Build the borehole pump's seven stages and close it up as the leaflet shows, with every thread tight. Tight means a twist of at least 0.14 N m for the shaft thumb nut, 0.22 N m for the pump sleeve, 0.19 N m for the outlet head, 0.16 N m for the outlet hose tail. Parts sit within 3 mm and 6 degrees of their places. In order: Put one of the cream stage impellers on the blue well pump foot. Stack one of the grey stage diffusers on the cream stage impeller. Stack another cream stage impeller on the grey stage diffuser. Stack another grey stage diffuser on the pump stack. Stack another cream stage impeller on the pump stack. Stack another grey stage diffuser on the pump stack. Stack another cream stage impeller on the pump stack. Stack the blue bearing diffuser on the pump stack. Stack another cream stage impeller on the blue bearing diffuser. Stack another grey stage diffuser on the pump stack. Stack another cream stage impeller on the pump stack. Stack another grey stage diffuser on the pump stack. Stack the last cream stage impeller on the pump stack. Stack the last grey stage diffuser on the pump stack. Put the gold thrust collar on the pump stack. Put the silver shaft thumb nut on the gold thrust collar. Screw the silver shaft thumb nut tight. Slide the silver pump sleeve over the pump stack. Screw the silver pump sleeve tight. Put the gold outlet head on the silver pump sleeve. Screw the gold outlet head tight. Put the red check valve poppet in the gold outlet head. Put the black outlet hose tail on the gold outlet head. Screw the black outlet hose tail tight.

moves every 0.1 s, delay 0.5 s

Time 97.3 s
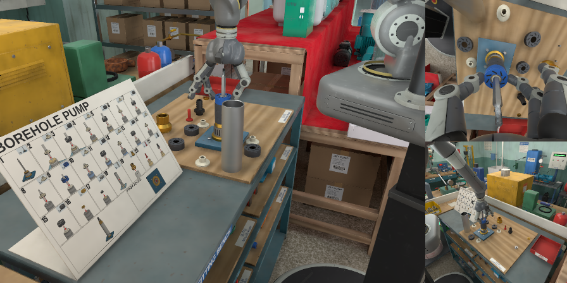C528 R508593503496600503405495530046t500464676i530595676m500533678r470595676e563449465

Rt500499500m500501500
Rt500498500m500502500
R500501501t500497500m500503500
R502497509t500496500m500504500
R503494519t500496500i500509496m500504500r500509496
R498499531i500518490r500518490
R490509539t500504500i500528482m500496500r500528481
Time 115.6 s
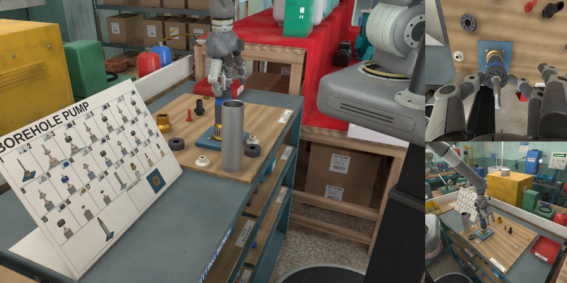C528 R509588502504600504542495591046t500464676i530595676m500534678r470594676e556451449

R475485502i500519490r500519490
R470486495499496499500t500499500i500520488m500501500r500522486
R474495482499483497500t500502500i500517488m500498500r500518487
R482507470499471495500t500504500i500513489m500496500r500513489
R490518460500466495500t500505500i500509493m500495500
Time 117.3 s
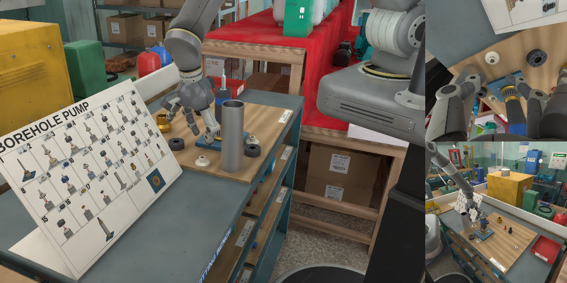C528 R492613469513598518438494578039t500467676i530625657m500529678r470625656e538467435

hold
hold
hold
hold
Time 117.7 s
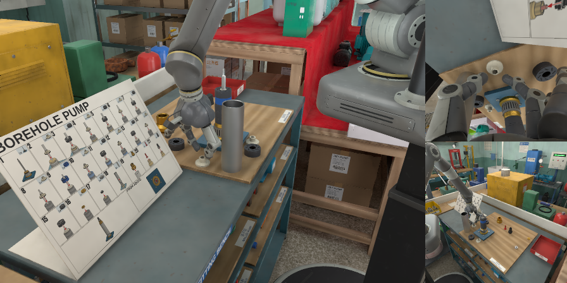C528 R492621468512597519433493574028t500471675i530622659m500523677r470623659e533472434

R500503500
R500507499
R500510499
R501511499
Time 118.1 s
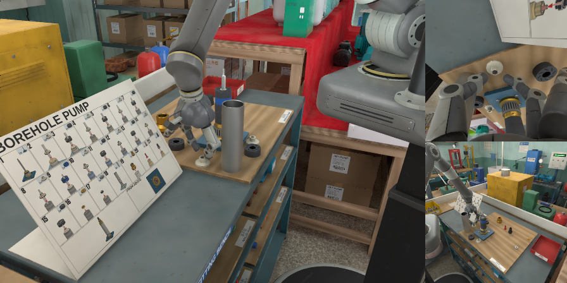C528 R492622468511597519433493574032t500471676i530625657m500526678r470625657e533472434

R501510499
R500506500
R500502500
hold
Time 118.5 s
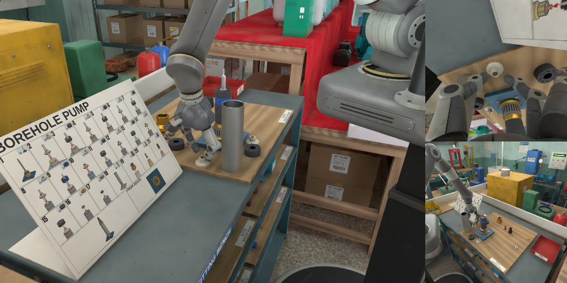C528 R492624467511597519433493574032t500471676i530624658m500526678r470625657e533473434

hold
hold
hold
Rt500506500m500496501
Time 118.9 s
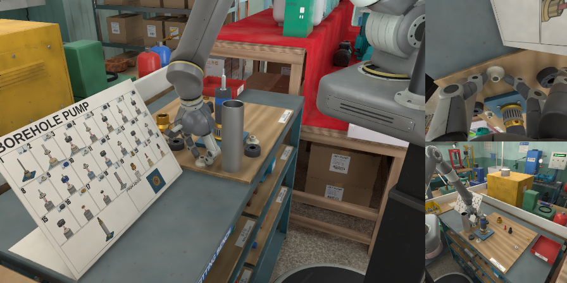C528 R492627467512597520433493574032t500471676i530624658m500526678r470625657e530476434

R500501500500499500500
Rt500506500m500495500
Rt500506500m500494500
Rt500501499m500497499
Rt500503498i500499501m500493497r500498502
R501500500t500504498i500496503m500492497r500493506
Ri500494505r500493506
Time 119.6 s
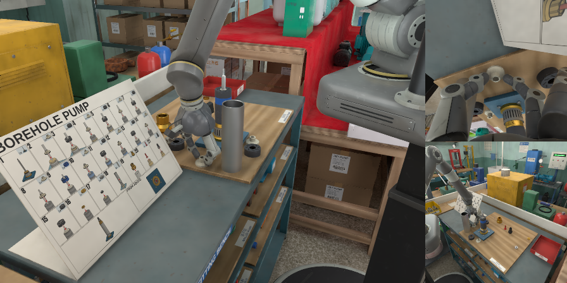C528 R492627467511597520433493573026t500475676i530624658m500524679r470625657e530476434

Ri500495504r500492506
Ri500493506r500493505
Ri500493505r500493505
Ri500496503r500493504
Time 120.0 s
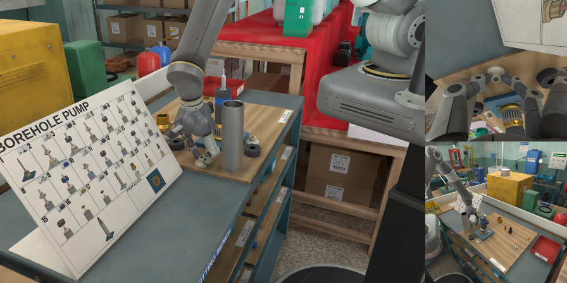C528 R492627467511597520432493573020t500478676i530624658m500521678r470624657e530476434

R500499501i500500499r500495503
R499490501i500504497r500497502
R497479503t500504499m500494498r500498502
R492464510500495500500t500505499i500503498m500493498r500495503
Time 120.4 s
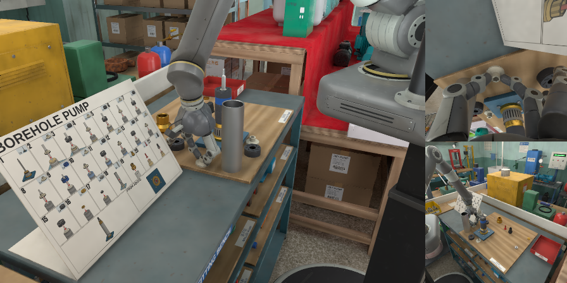C528 R492627467511597520432493573017t500479675i530617663m500519677r470615665e530476434

R487454518500490500500i500500499r500492504
R483451523500488500500i500499501r500493504
R484452526500487499500i500497502r500493504
R491452527500486499500i500494504e522479514
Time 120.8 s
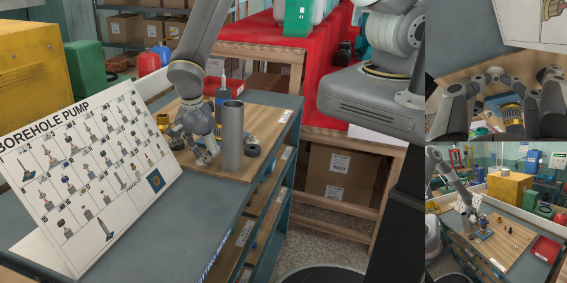C528 R492626467511597520432493573016t500479675i530610669m500518677r470608669e531475434

R500452527500486499500i500497502
R512452525500485500500
R520452525501484500500i500499500
R526454524501484499500i500499500
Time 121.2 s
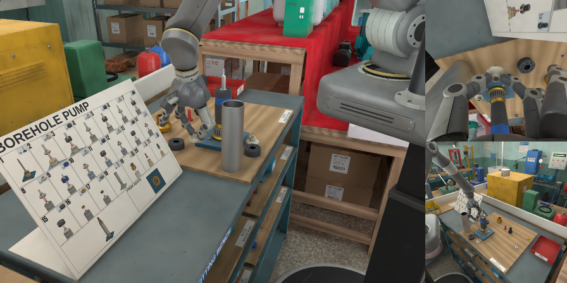C528 R487607474508598521424493564015t500479675i530610669m500518677r470601673e540464438

R529458523500485499500
R531461521500486499500i500496502
R531465520500486499500
R527477517500489499500i500495502
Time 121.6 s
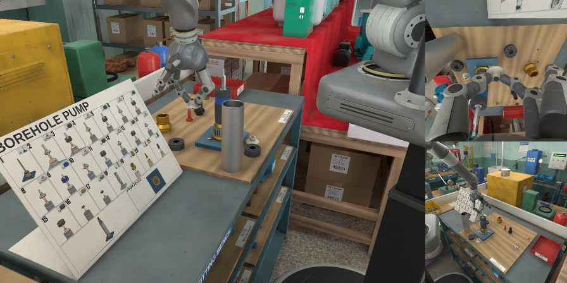C528 R486586486503598522411493546015t500480675i530607671m500518677r470597675e553453445

R520491513501493499500
R510504508501497499500i500496502
R503511503
R501509500
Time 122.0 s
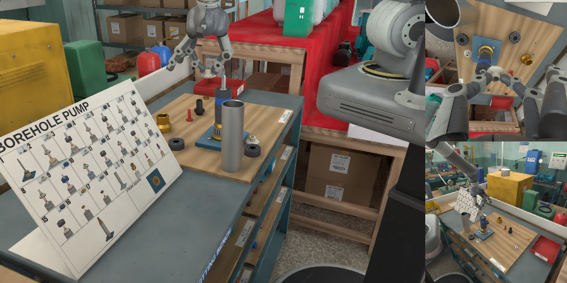C528 R499566496498597522403493523015t500480675i530605672m500518677r470597676e575443451

hold
hold
hold
hold
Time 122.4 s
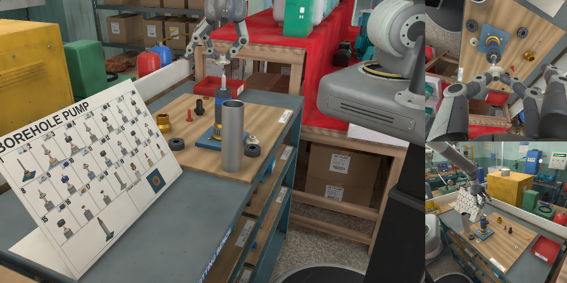C528 R507561502495597522401493510015t500480675i530599674m500518677r470597676e585440453

hold
hold
hold
R501504500498500501500
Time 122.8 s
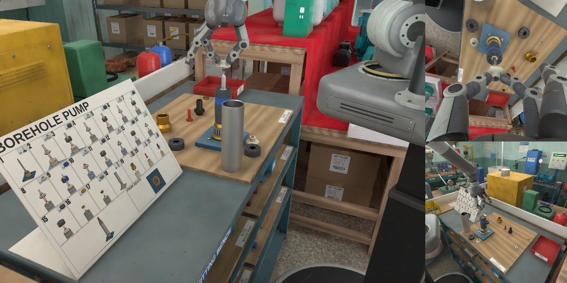C528 R508563502496597522401493511015t500480675i530597675m500518677r470597676e584440453

R502508500496500502500
R502513500497501502500
R501516500
R500517500
R500517500
R501518501
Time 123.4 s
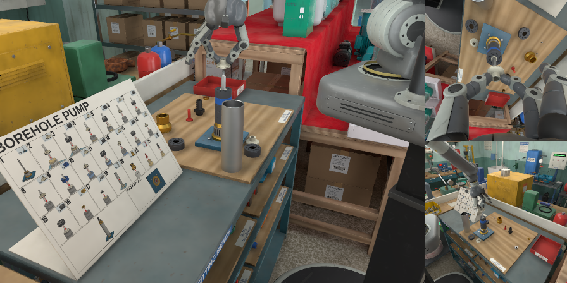C528 R508564502495598521401493511015t500480675i530597675m500518677r470597676e584440453

R501519500
R500516500
R500512500
R501510500
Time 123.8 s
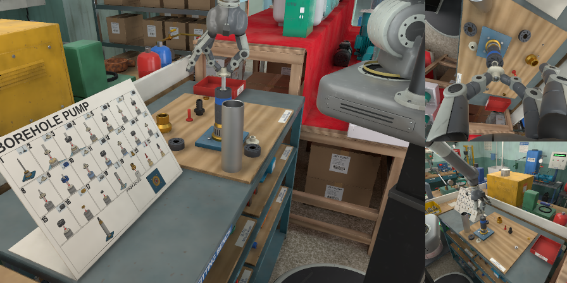C528 R508570502494598519401492512015t500480675i530597675m500518677r470597676e580441454

R501508500
hold
Ri500501499r500501499
hold
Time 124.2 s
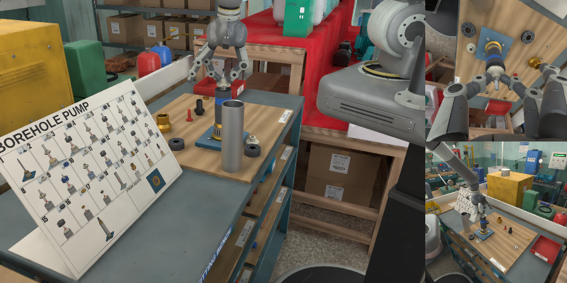C528 R508578502494598519401492512015t500480675i530597675m500518677r470597676e574443454

hold
Rt500502499m500497499
R500502500500499500500t500499500i500499501m500499500r500499501
Rt500498500m500501500
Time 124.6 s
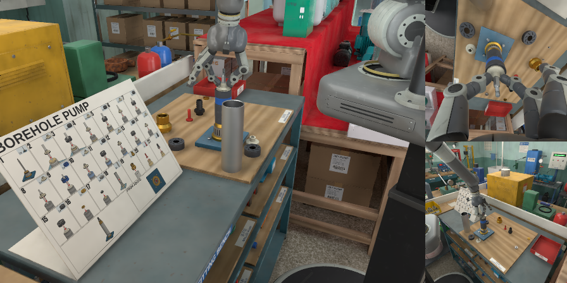C528 R508581502494598519401491512015t500480675i530597675m500518677r470597676e572444455

R500502499t500497500m500503500
R499499492t500496500m500504500
R497497483500501500500t500499500m500501500
R491500479500505500500t500494500i500509495m500505500r500509495
R485505480499511500500i500517490m500505500r500517490e484506489
R481511486497521500500t500493501i500516490m500507501r500516490
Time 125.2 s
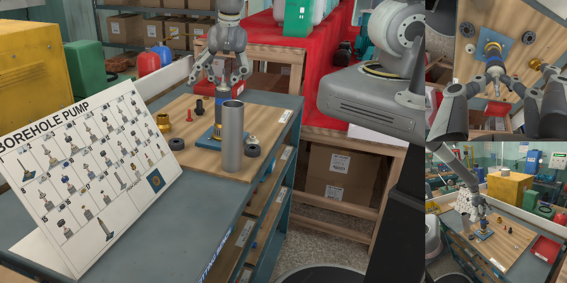C528 R508581502493598519401491511017t500479675i530598675m500519677r470597675e572444455

R480514492496530500500i500516489r500516489
R480518497496534501500t500494500i500512491m500506500r500512491
R478522499497534501500t500496500i500509493m500504500r500509493
R476524501497534502500t500494500m500506500r500505496
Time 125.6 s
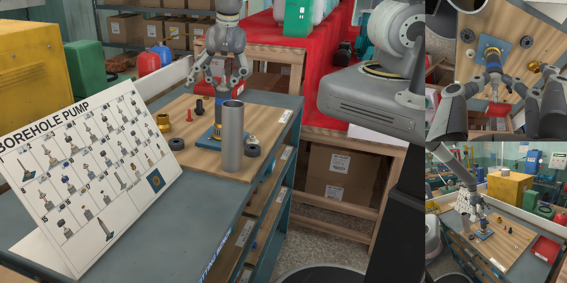C528 R507581496494598519401491514023t500476675i530599675m500522677r470599675e572443453

R474525502497534503500t500496500i500502498m500504500
R475525502497534503500t500495500m500505500
R475525502498534504500t500496500
R476525502499534504500t500495500i500501499m500505500r500501499
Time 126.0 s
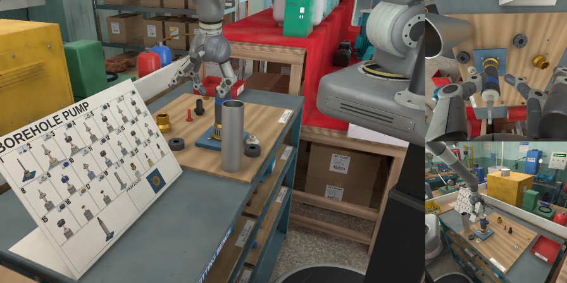C528 R498587491501599515416492554037t500469676i530620661m500529678r470620661e559450449

R477524502499534504500e475526494
R480523502499534505500t500495500m500505500e479525493
R483522501500532505500r500502498
R485524501500522503500t500497500m500503500
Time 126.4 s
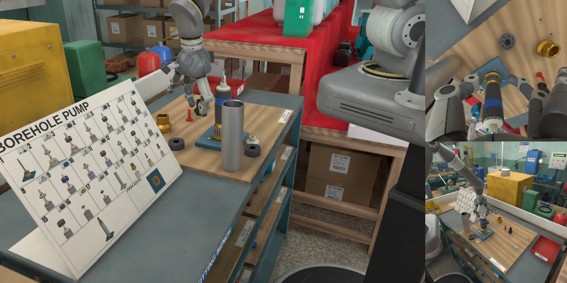C528 R487598492506599509456494590048t500463676i530624658m500535678r470624658e543461448

R486526502500511502500t500498500
R491522501
R496515500
R500506500500500501500
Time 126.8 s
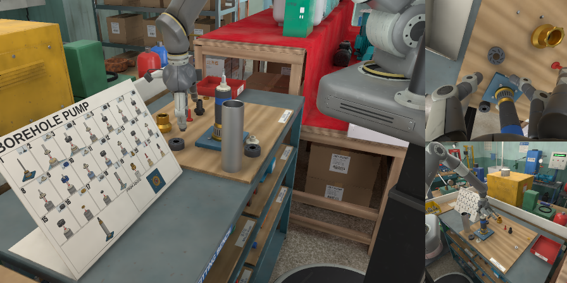C528 R477610492504600505509495599058t500459676i530624657m500540678r470623659e531473446

hold
R500500501
hold
hold
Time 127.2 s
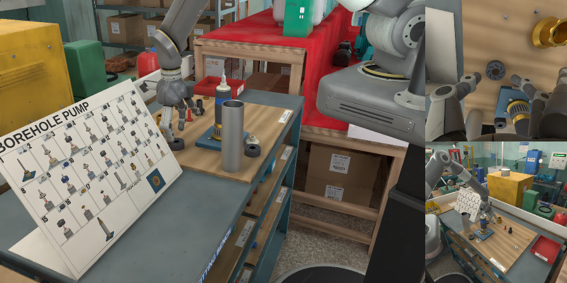C528 R471620492503600504531495595063t500456676i530624657m500542678r470623659e524483445

hold
R501506500
R501512500t500501500m500499500r500502498
R500513500r500503497
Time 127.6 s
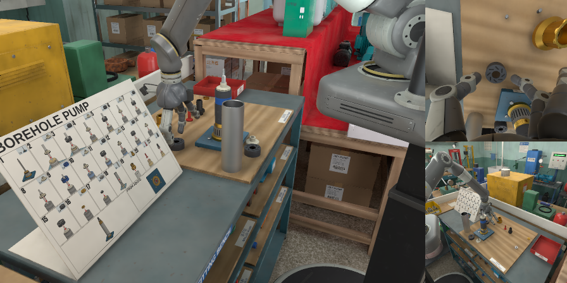C528 R471622492502600504531496595063t500456676i530624657m500542678r470623659e524484446

R500510500
R501505500
Rt500504500m500496500r500502498
Rt500505500m500495500
R500500500500499500500t500505500m500495500
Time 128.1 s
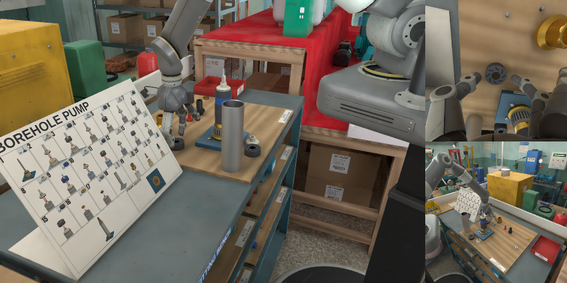C528 R472625492502600504531496595063t500456676i530624657m500542678r470623659e523485446

Rt500505500m500495500
Rt500505500m500495500
Rt500505500m500495500
Rt500502500m500498500
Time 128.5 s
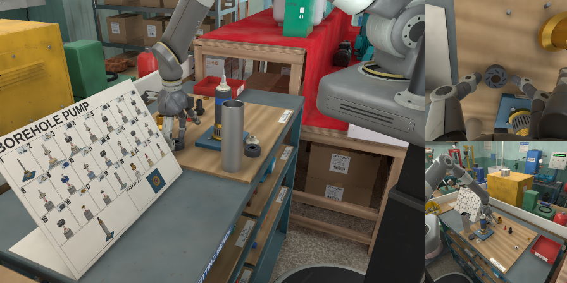C528 R472628492502600504531496595061t500457676i530624657m500541678r470622659e522487447

Rt500505499i500497503m500492498r500501499
Rt500508498i500493506m500486497r500497502
R500498500t500510497m500485496r500493505
R500490500t500511497i500492506m500484496r500493506
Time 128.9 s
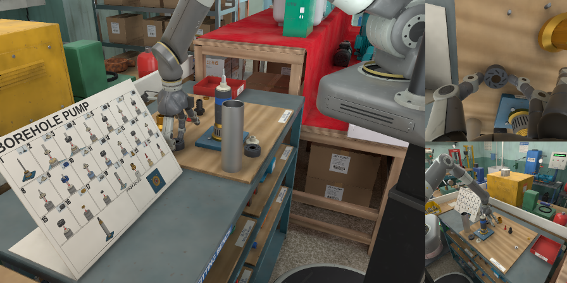C528 R472628492502600504530496595049t500463676i530624657m500535678r470621660e522487447

R501479500i500492506r500496503
R503464501i500492506r500498501
R505451503i500492505r500498501
R510446504i500492505r500497502
R516446504i500492505r500495503
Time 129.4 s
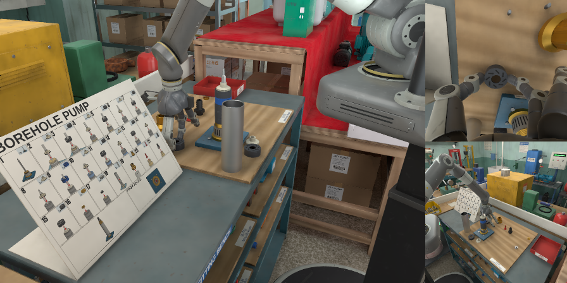C528 R471627492502600504530496595046t500464676i530619662m500534678r470614666e522487447

R521449505i500492504r500495503
R525451506500500499500
R528452507i500496502r500497502
R529453508i500495502r500497501
